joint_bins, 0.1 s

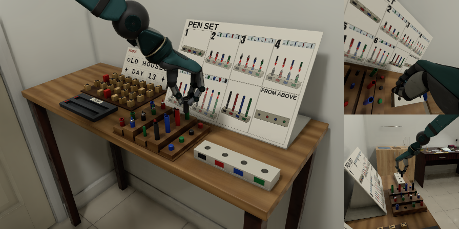R joints 13 30 103 10 0, 646 -124 937, 0 0 -100, 97 -24 0, 4, tips 16 36 123, 20 54 125, 4 55 125. Torso joints 605. Camera 322 -692 1257, 39 78 -48, 88 -48 -7

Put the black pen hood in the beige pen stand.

133 133 121 130 128 0 127 129 128 128 127 128 128 128 128 128
